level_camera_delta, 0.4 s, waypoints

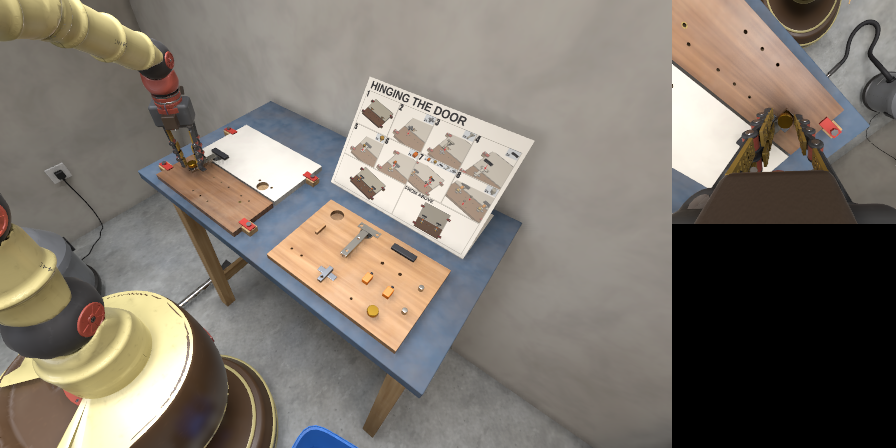R -398 600 753, 0 100 0, -99 0 -13, 33. Base. Camera 642, 2 76 65, 100 -2 0

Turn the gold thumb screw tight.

R499499499500464500500 B500500500
